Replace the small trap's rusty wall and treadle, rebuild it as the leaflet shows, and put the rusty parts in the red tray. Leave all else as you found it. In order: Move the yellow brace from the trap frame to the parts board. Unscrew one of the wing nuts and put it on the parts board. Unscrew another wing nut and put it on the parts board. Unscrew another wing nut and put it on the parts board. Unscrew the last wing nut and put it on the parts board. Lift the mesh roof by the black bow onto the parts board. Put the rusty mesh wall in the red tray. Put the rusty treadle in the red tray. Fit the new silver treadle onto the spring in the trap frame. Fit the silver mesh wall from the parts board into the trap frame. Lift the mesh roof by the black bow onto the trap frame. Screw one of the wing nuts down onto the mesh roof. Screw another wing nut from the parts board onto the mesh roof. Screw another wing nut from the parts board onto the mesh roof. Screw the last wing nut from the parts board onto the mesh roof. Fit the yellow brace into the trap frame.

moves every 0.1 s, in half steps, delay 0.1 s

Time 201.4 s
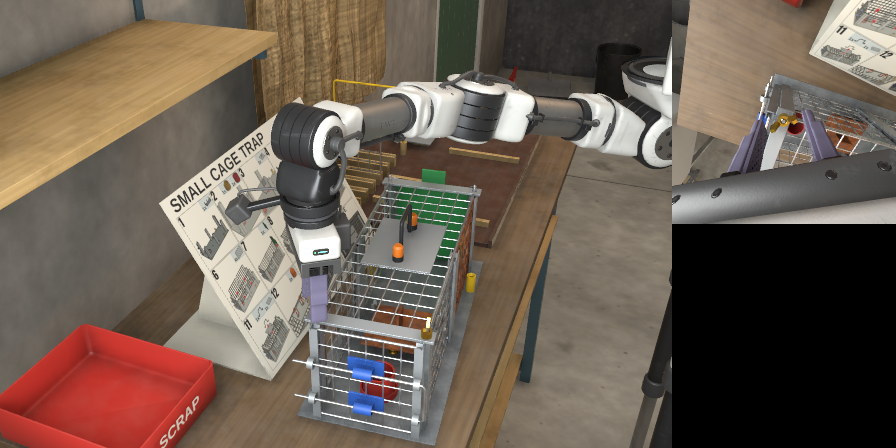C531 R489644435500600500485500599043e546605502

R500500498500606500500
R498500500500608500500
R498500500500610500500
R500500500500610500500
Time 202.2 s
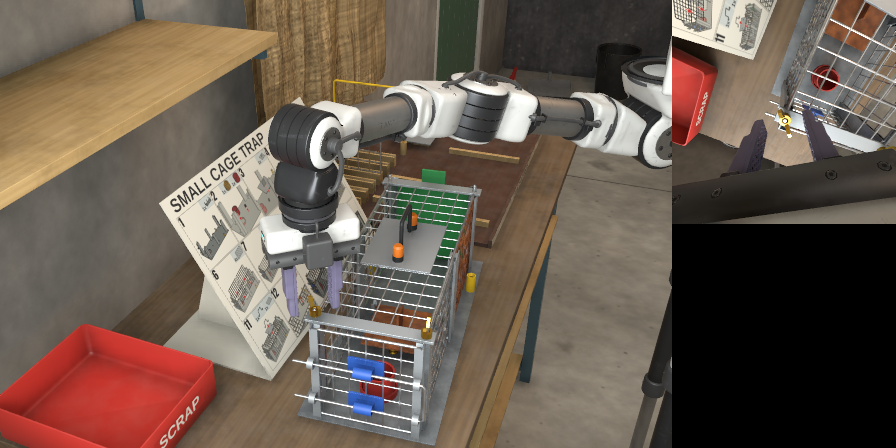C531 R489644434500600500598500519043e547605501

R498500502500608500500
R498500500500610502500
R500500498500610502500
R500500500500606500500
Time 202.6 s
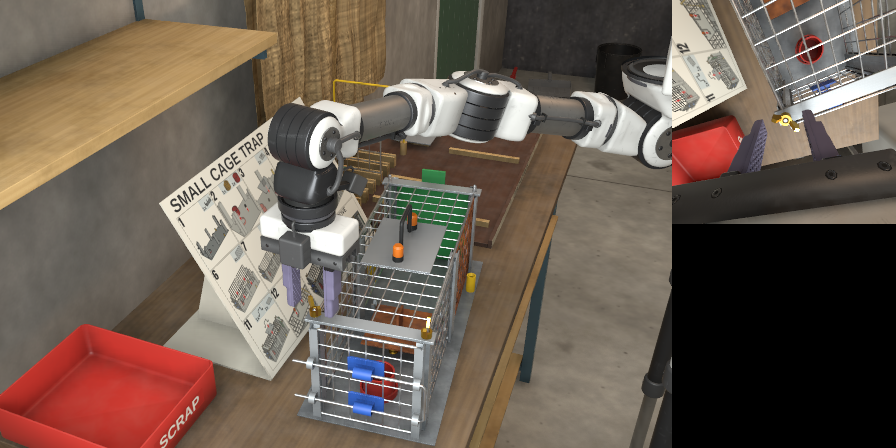C531 R489644434500600500584501445043e547604501

R500500500500590500500
R500500500500568500500
R502500500500538500500
hold
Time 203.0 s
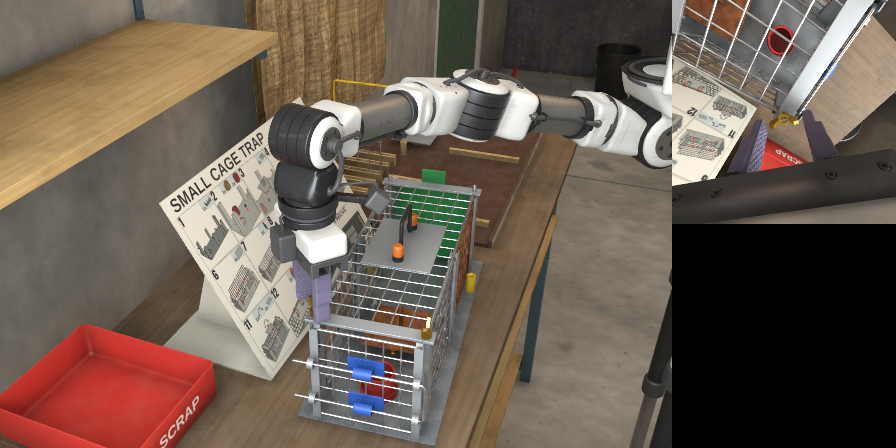C531 R489644434500600500540500408043e547604501

R500500500500502500500
hold
R500500500500500500460
R500500500500500500460
R500500500500500500460
hold
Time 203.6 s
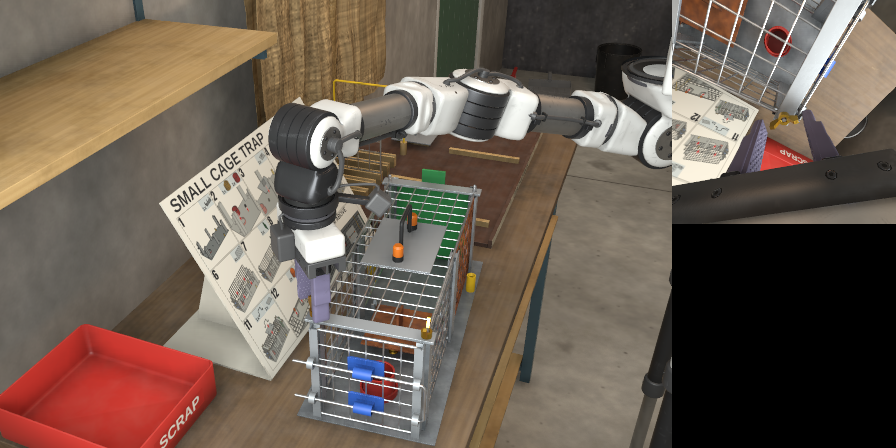C531 R489644434500600500537500407042e547603501

R500500500500500500490
R500500500500500500490
R500500500500496500490
R500500500500476500500
R500500502500452500500
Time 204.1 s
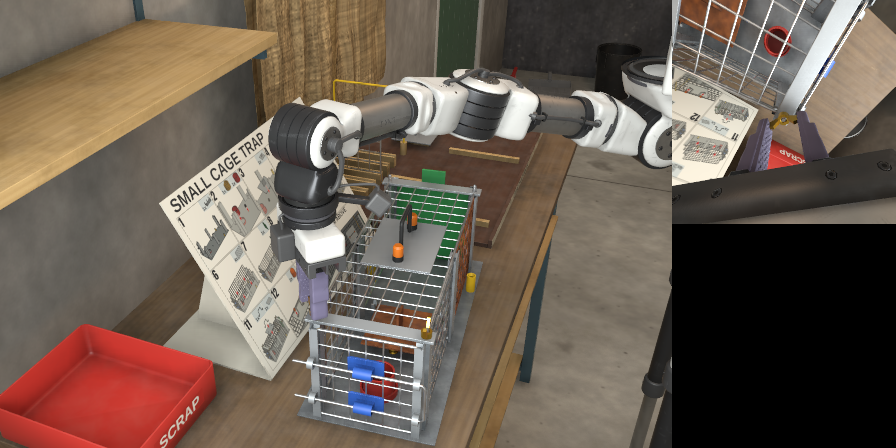C531 R489644434500600500538500408031e547603501

R500500502500422500500
R500500502500402500500
R500500502500392500500
R500500502500392500500
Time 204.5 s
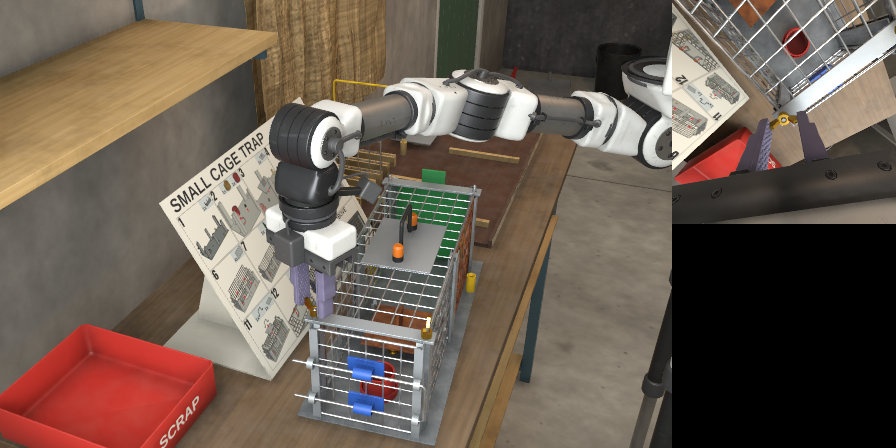C531 R489644434500600500577500437031e547604501

R500500502500390500500
R498500502500390500500
R498500502500390500500
R498500502500392500500
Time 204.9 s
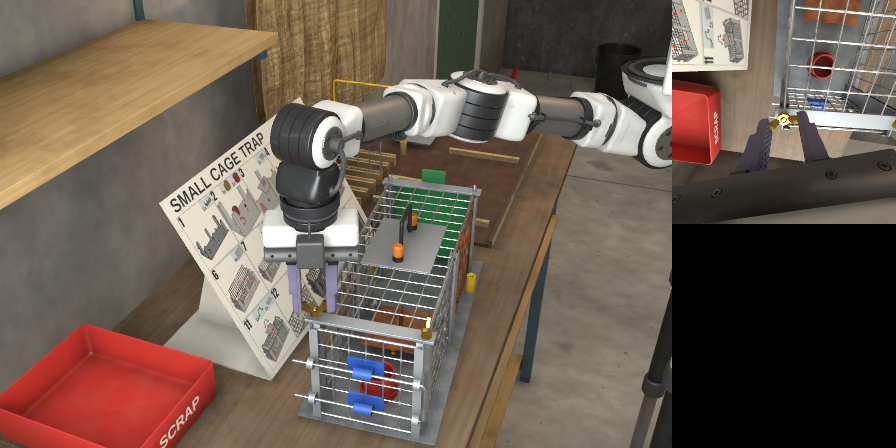C531 R490644434500600500600500509031e547604501

R498502502500390500500
R496502502500390500500
R496500502500390500500
R496500502500392500500
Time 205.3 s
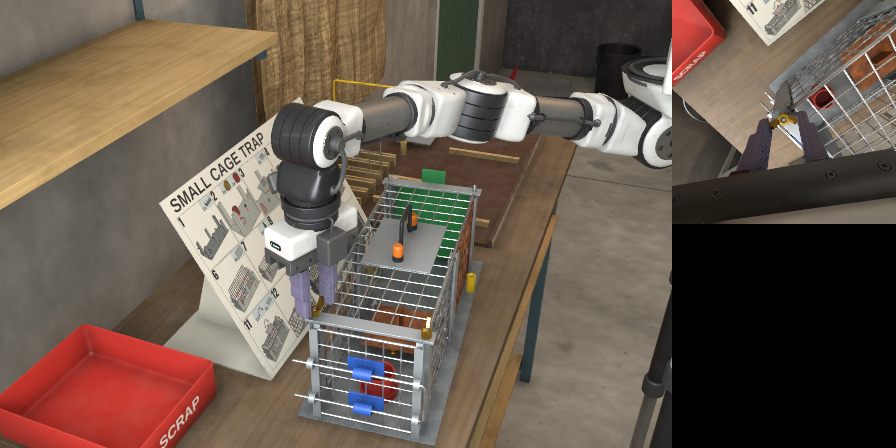C531 R490644434500600500565500576031e547605502

R496500500500392500500
R494500501500394502500
R494500501500408502500
R494500501500430502500
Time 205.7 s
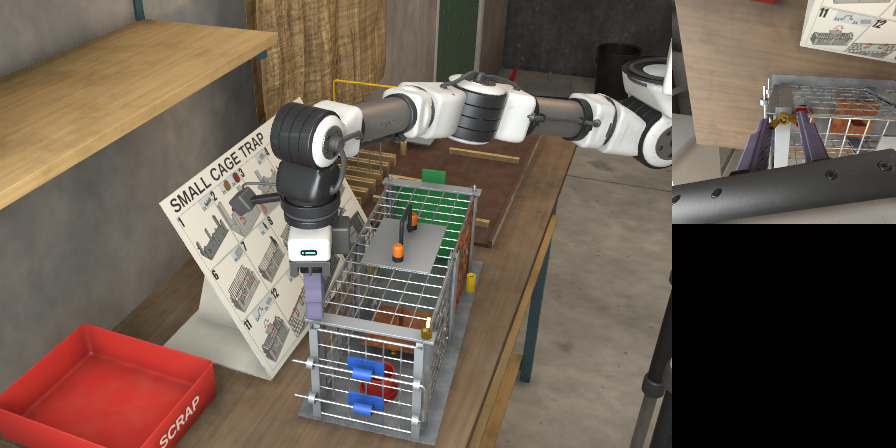C531 R490644435501600500494500600031e547605502

R494500499500462502500
hold
hold
hold
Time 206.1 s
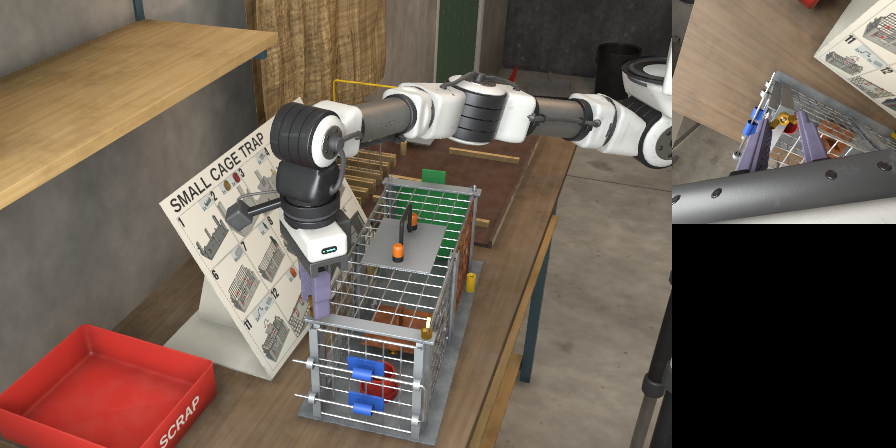C531 R490644435501600500463500593031e547606501

hold
R500502500500500500500
hold
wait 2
R498502498500500500515
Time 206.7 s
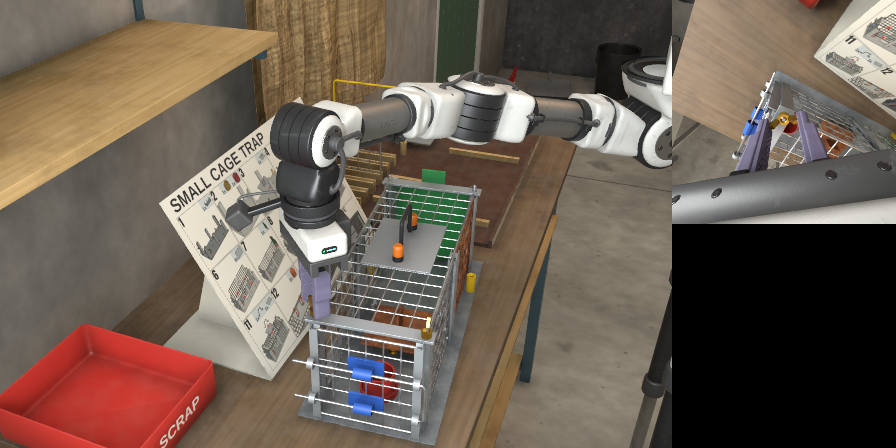C531 R490644435501600500462500593031e546605502

R498502498500500500512
hold
R500500500
R500498500500510502500
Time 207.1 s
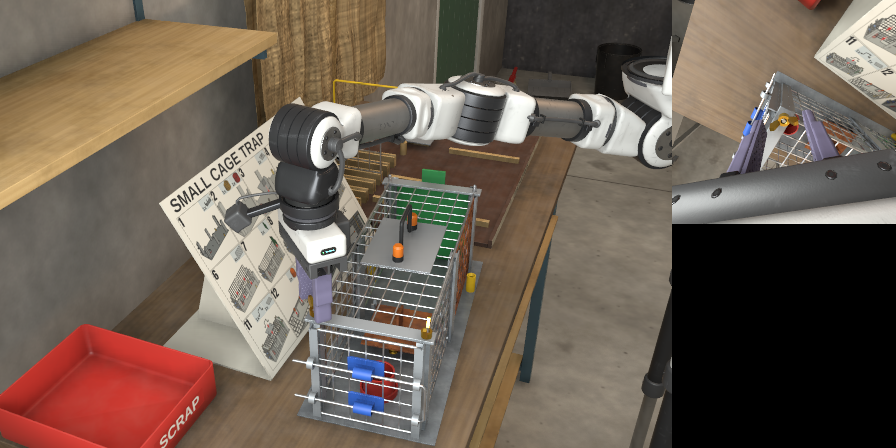C531 R490644434501600500462500593043e547606501

R498498500500532502500
R496500498500558502500
R498500498500584500500
R500498498500600500500
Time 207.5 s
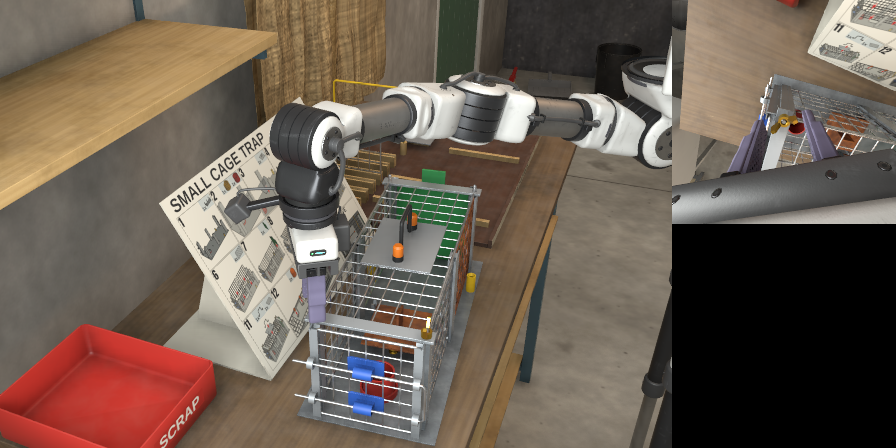C531 R489644434500600500490500599043e547605501

R500498500500608500500
R500500500500610500500
R500502502498610500500
R500500502498610500500
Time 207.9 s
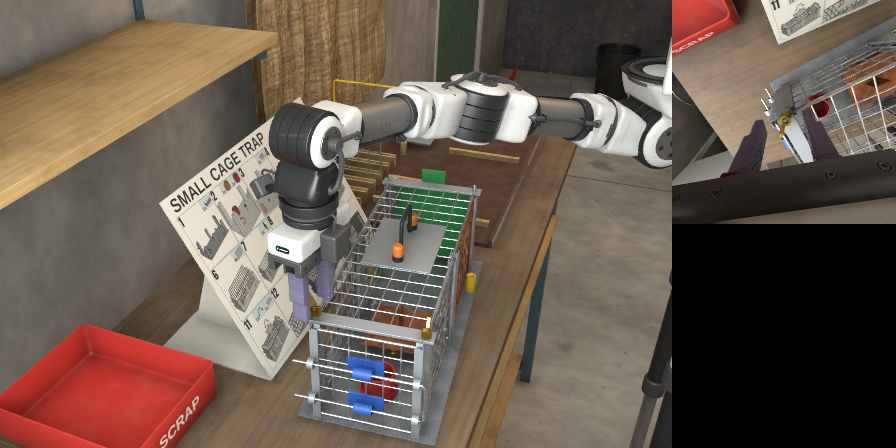C531 R489644434500600500561500579043e547605500

R500500500500610500500
R500500498500610500500
R500500498500608500500
R500498502500608500500
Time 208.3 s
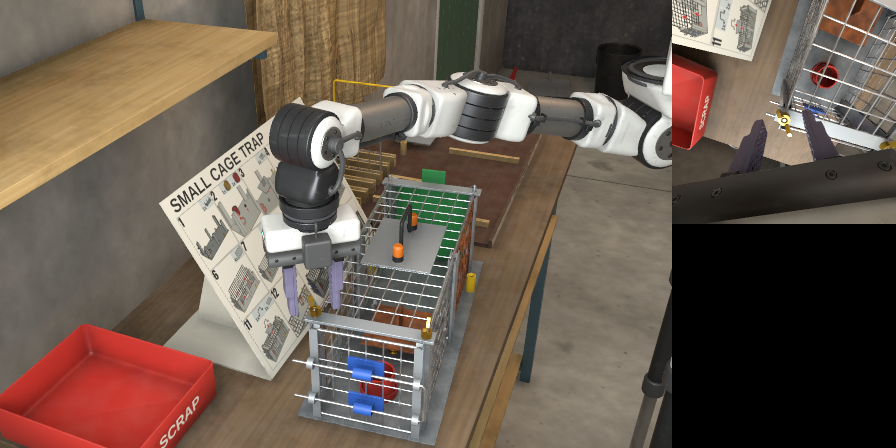C531 R489644434500600500599500513043e547605501

R500498500500610500500
R500500500500610500500
R500500498500610500500
R500500500500602500500
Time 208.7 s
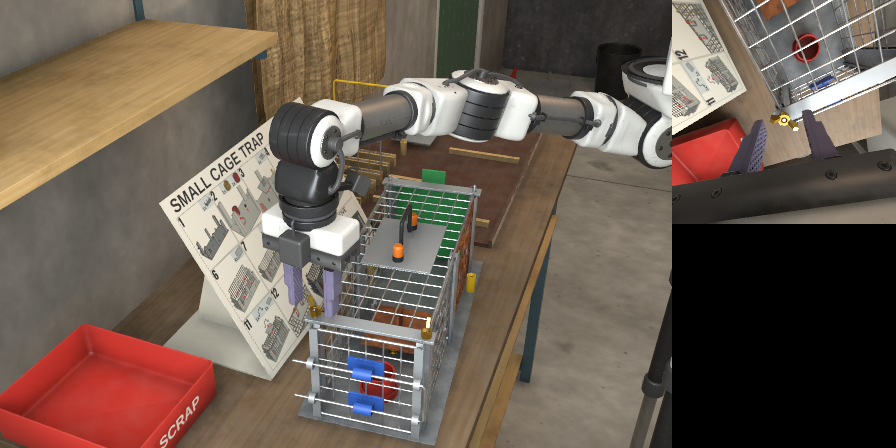C531 R489644434500600500580500440043e547604501

R500500500500584500500
R500502502500560500500
R500502500500530500500
R500500500
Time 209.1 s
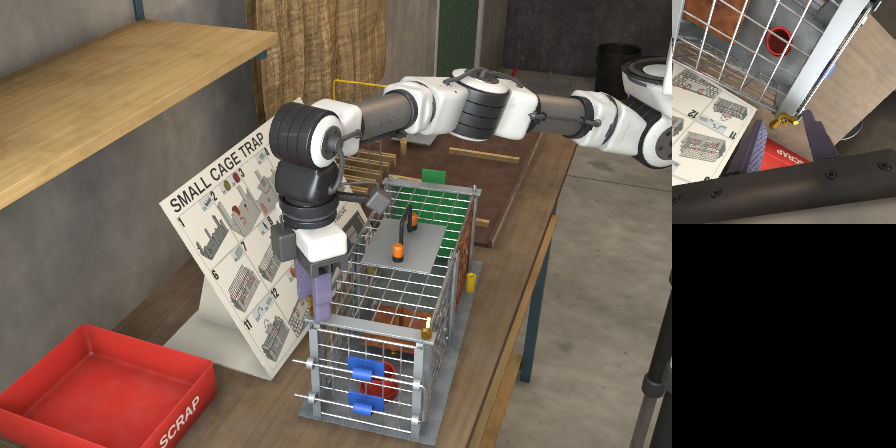C531 R489644434500600500538500408043e547603501

hold
R500500500500500500500
hold
hold
R500500500500500500460
R500500500500500500460
R500500500500500500460
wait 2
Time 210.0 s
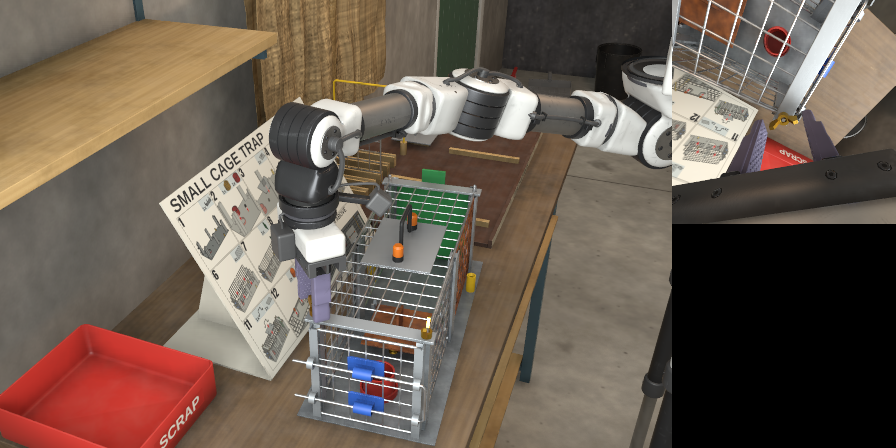C531 R489644434500600500537500407042e547603501

R500500500500500500490
R500500500500490500490
R500500500500468500490
R500500500500442500500
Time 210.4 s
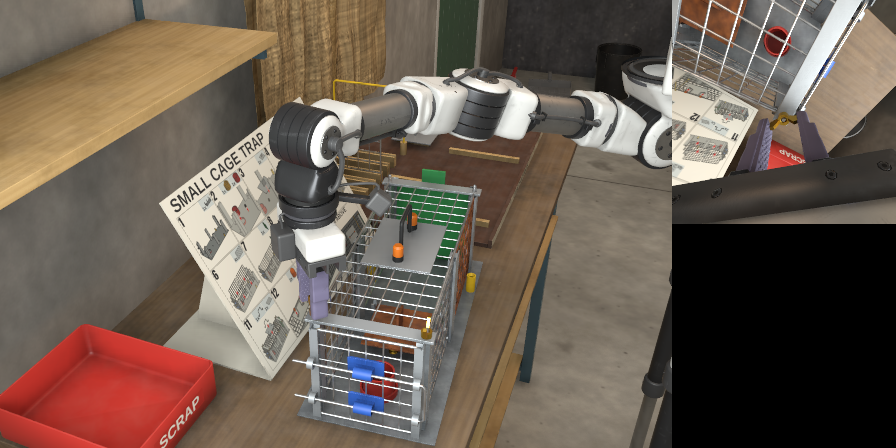C531 R489644434500600500539500408031e547603501

R500500500500416500500
R500500500500400500500
R500500500500392500500
R500500500500390500500
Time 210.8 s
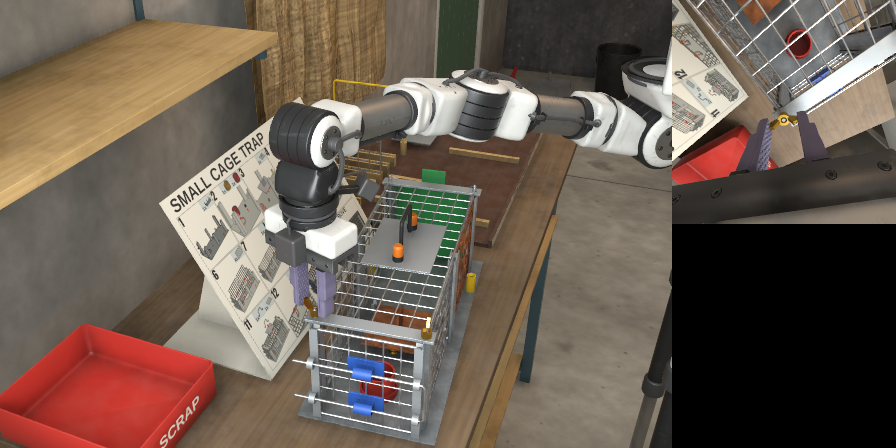C531 R489644434500600500581500441031e547604501

R500500500500390500500
R498500500500392500500
R498500500500392502500
R498500500500390502500
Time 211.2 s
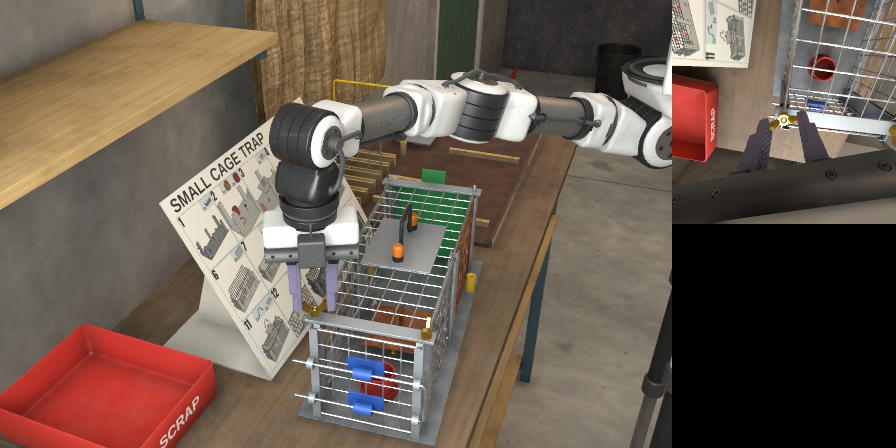C531 R490644434500600500599500514031e547604501

R498500500500390500500
R498500500500390500500
R496500500500390502500
R496498500500390500500
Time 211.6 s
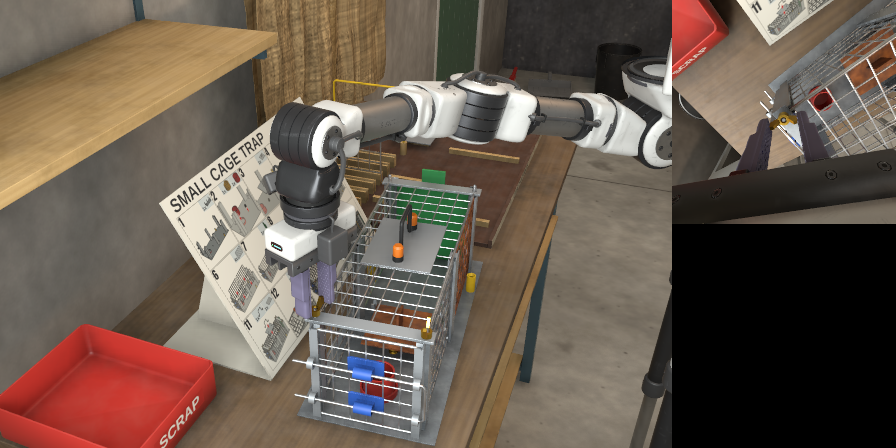C531 R490644434500600500561500580031e547605501

R496498500500390500500
R496500498500398502500
R496500498498416502500
R496500498498440502500
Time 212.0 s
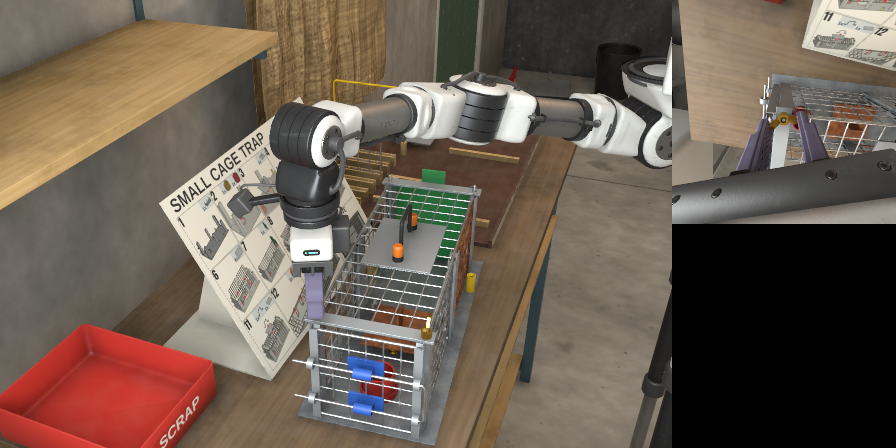C531 R490644435501600500489500599031e547605501

R496500498500470502500
hold
hold
hold
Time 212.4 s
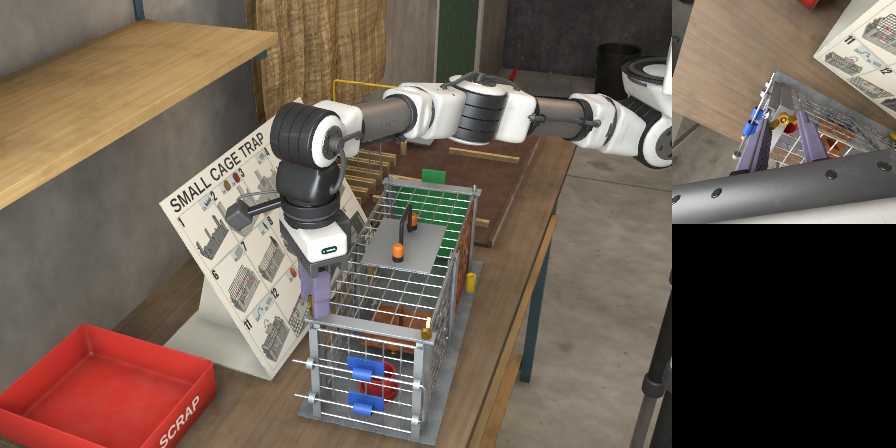C531 R490644435501600501463500593031e547605501

hold
R500500500500500500500
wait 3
R500500500500500500514
R500500500500500500512
hold
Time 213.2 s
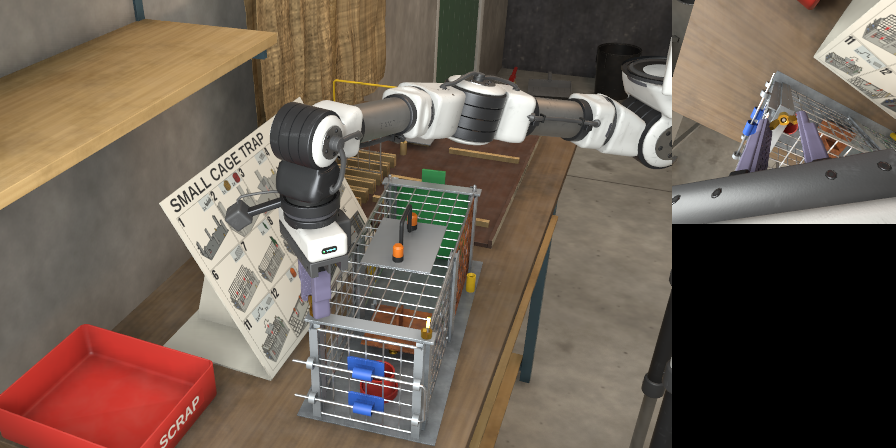C531 R490644435500600500462500593031e547605501

hold
hold
hold
R500500498500506500500
R498502498498526502500
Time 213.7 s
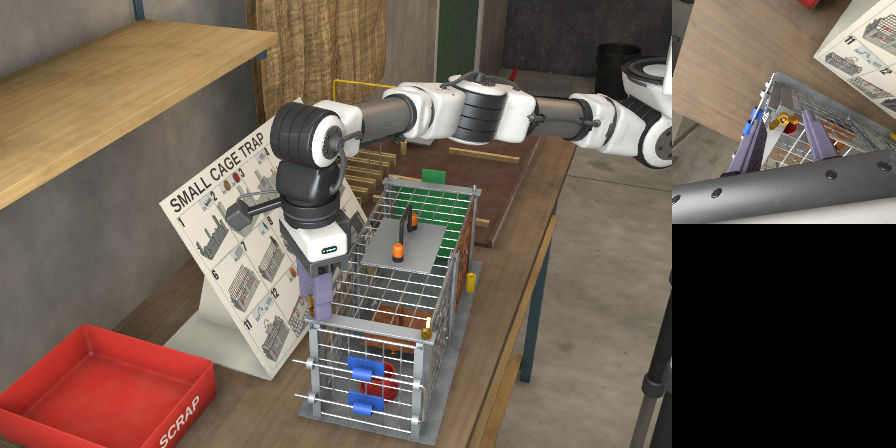C531 R490644435501600500462500593043e547605501

R496502498498552502500
R496500500500580500500
R500500498500598500500
R502500500500608500500
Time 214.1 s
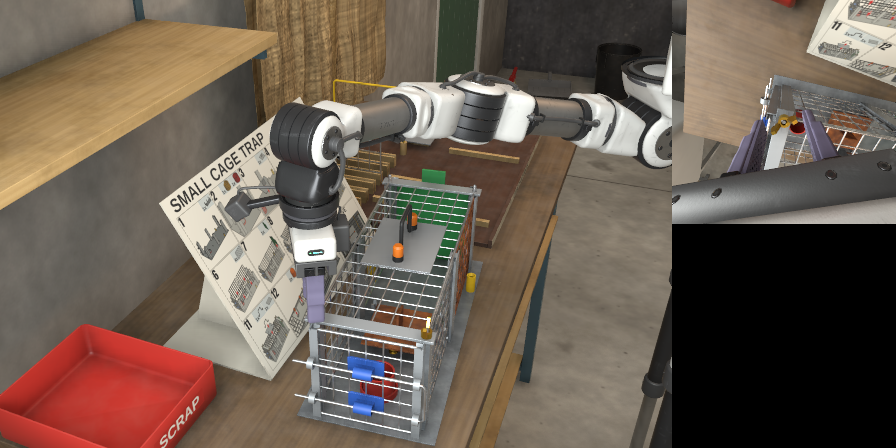C531 R489644434500600500495500600043e547605501

R500500502500610500500
R498498500500610500500
R500500498500610500500
R500500500500610500500
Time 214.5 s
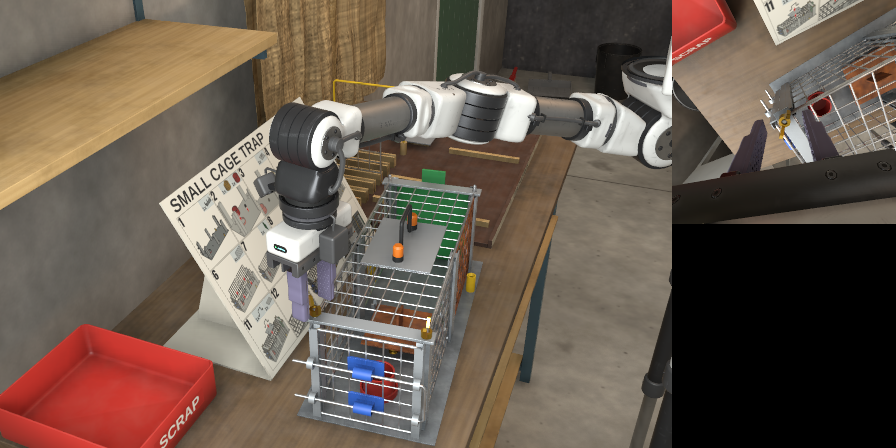C531 R489644434500600500566500575043e547605501

R500500502500610500500
R500498500500608500500
R500498500500608500500
R500500500500610502500
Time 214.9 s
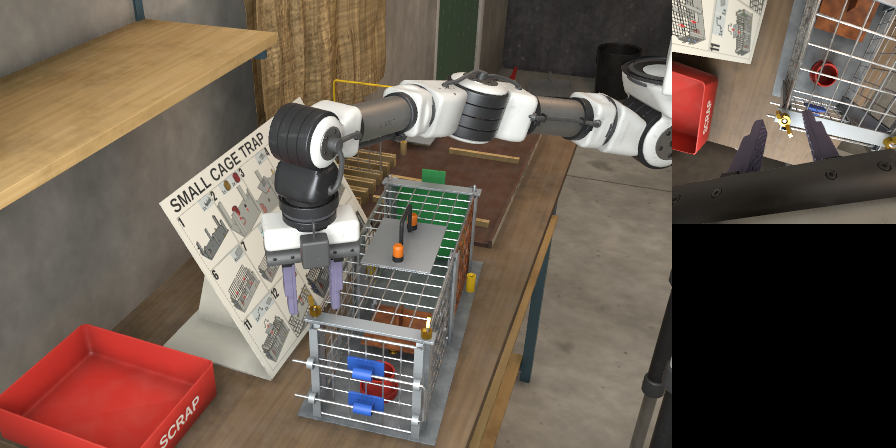C531 R489644434500600500600500508043e547604501

R500500500500610502500
R500500498498610500500
R500500498498604500500
R498500500500588500500
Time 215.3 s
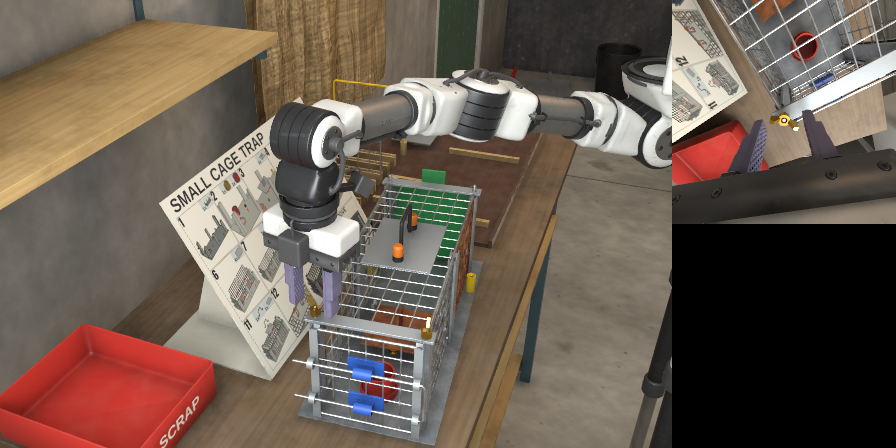C531 R489644434500600500577500436043e547604501

R500500502500566500500
R500500500500536500500
hold
hold
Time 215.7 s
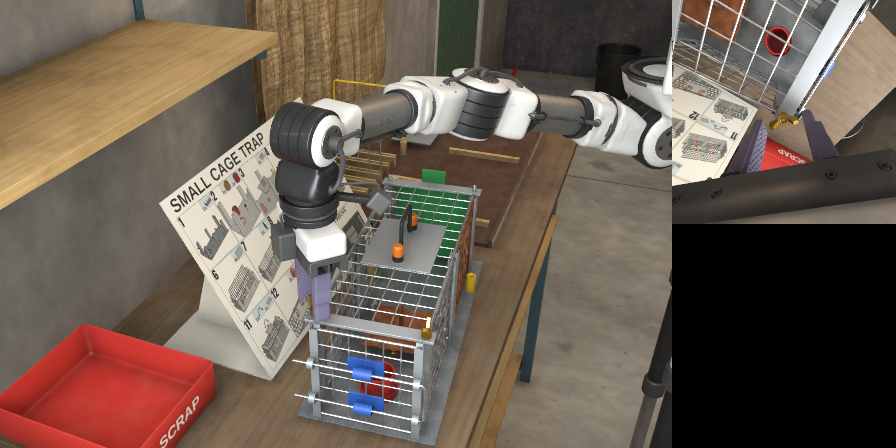C531 R489644434500600500538500407043e547603501

hold
R500500502500500500460
R500500502500500500460
R500500500500500500460
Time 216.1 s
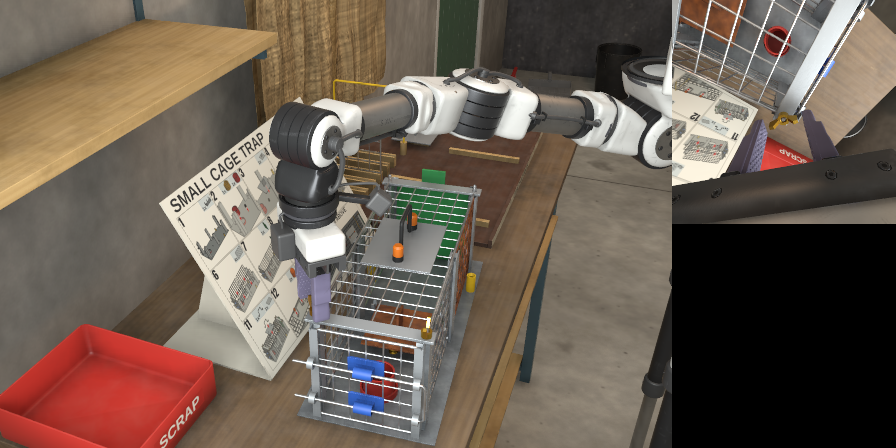C531 R489644434500600500537500407040e547603501

R500500498500500500467
R500500500500494500500
R500500500500474500500
R500500500500448500500
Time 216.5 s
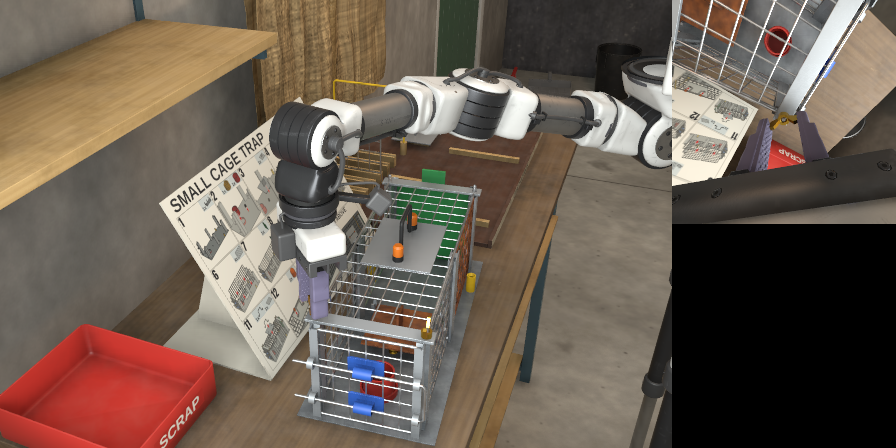C531 R489644434500600500540500408031e547603501

R500500500500420500500
R500500500500402500500
R500500500500394500500
R500500500500390500500
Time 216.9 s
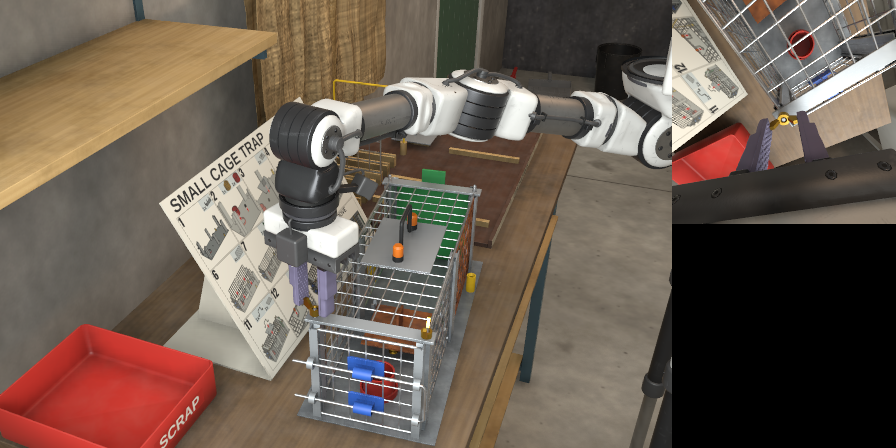C531 R489644434500600500584500446031e547604501

R500498502500390500500
R498498502500390500500
R498498502502390500500
R498498502500390502500
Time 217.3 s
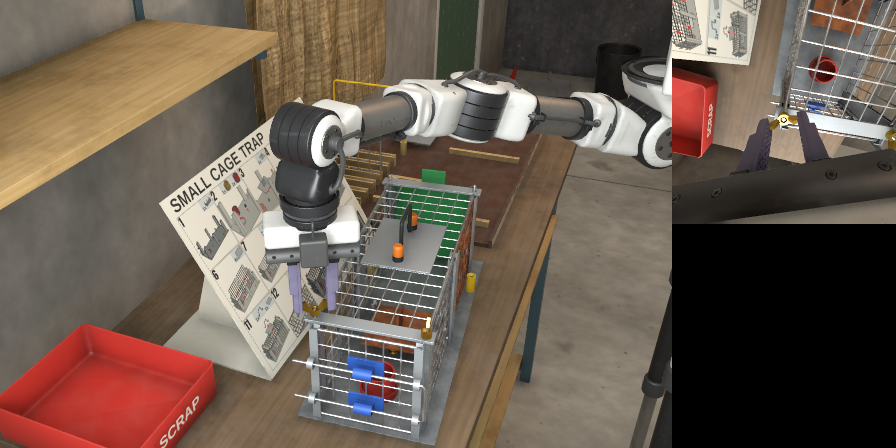C531 R490643434500600500598500520031e547604501

R498498500500392500500
R496498502500392500500
R496498500500390502500
R496498502500390502500
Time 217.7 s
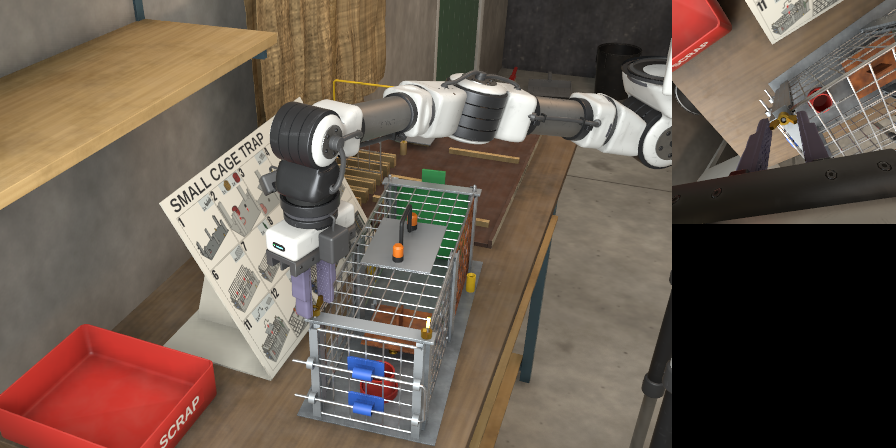C531 R490643434500600500556500583031e547605501

R496498500500390502500
R496496500500396502500
R496498500500412500500
R496498500500434500500
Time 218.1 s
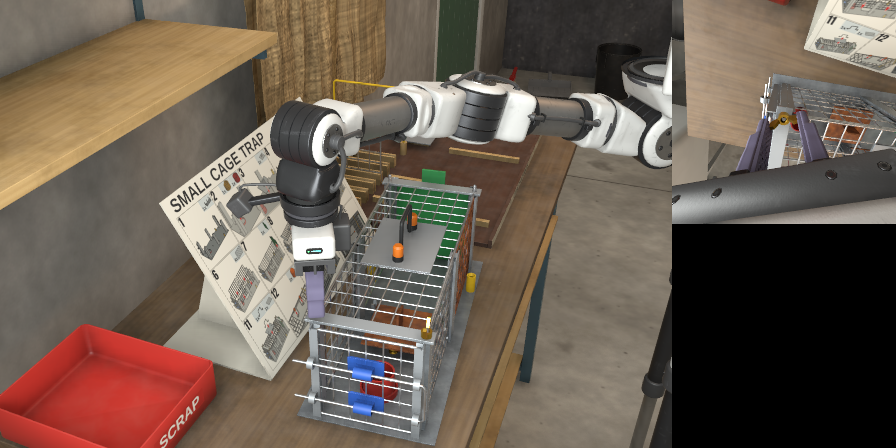C531 R490643435500600500484500599031e547605501

R496500498500464502500
hold
hold
hold
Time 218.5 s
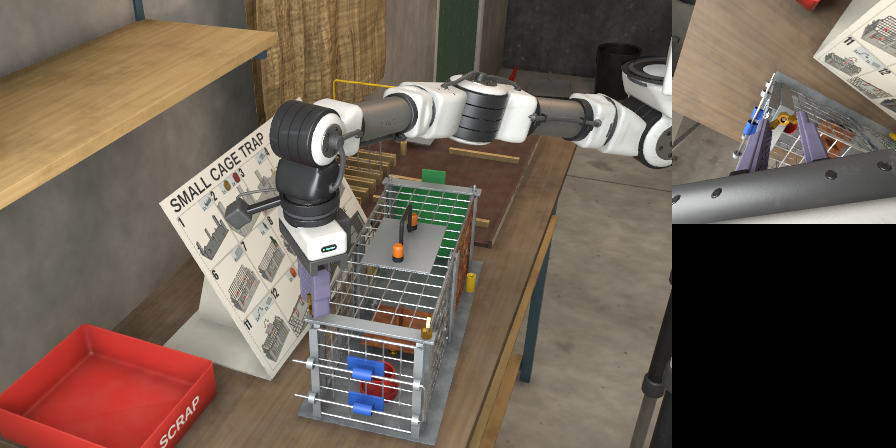C531 R490643435500600501462500593031e547605501

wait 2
R496496498
R496492498
R498488498
R498486498
R498488498
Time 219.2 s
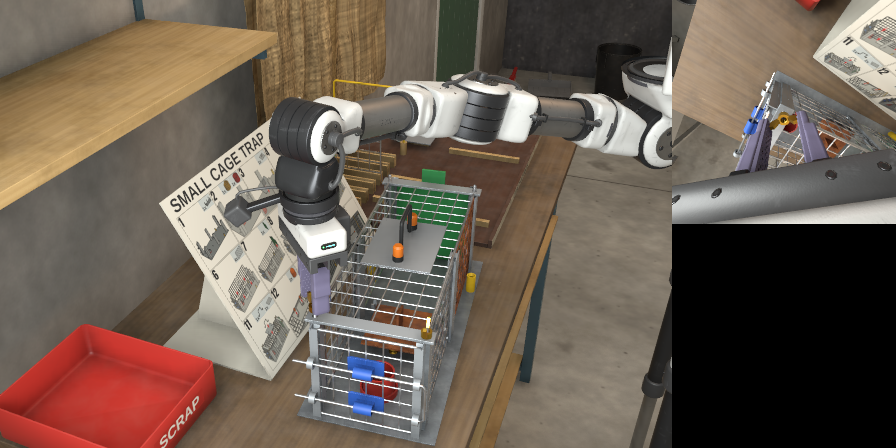C531 R490642434500600501462500593031e547605500

R500492500
R500494500
hold
hold
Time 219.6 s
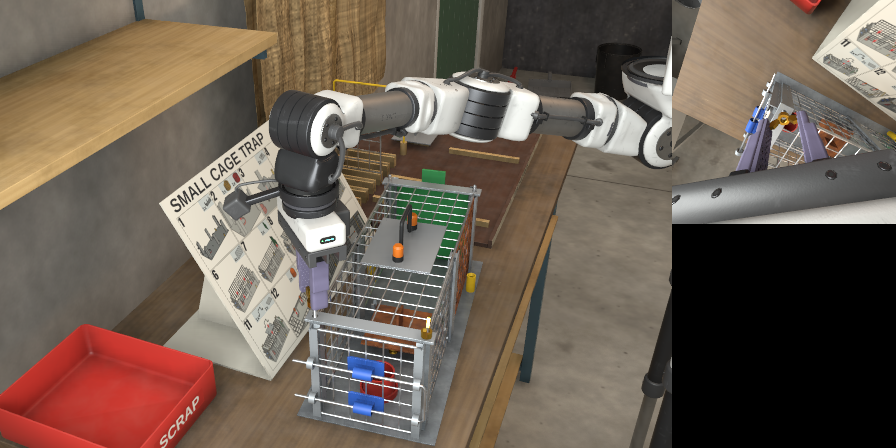C531 R489640434500600500463500593031e548604500

R500498502
R505482510500502500500
R508462521500506500500
R517446542500512500500
R523442564500516498500
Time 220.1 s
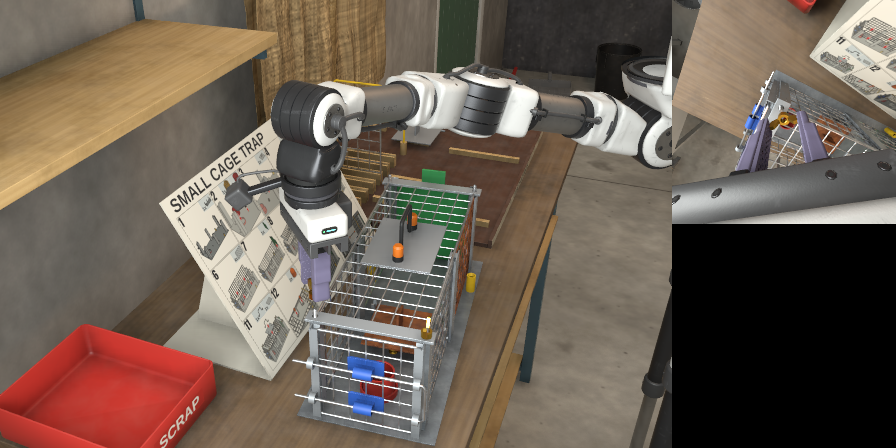C531 R490636436499600500464500593031e547602502

R529456579500524498500
R532476589500532498500
R534492595500536500500
R535498601500534498500
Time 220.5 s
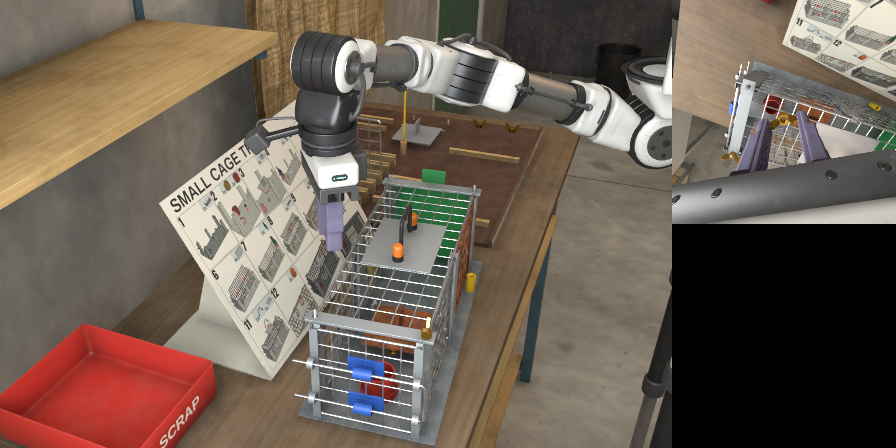C531 R496628451499600500480500598031e545597522

R537502603500534498500
R539502602500534498500
R541504602500536498500
R539504602500536498500
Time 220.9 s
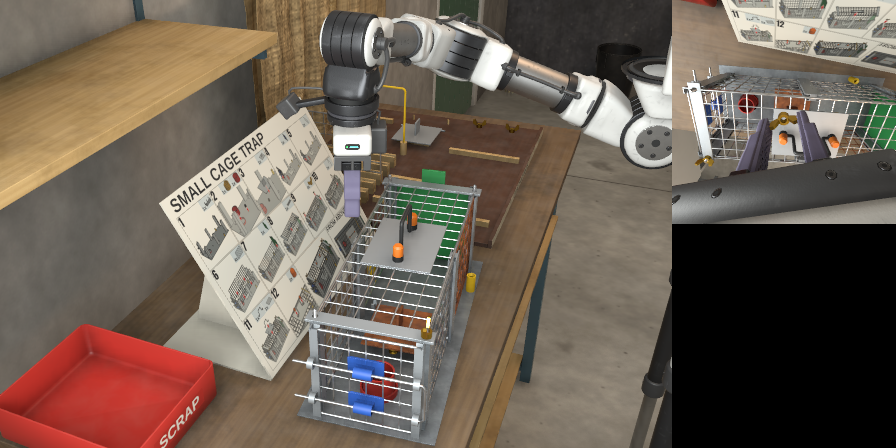C531 R503627471499600500504500600031e547595547

R539504604500534498500
R540502606500534498500
R539502604500534498500
R539502602502534498500
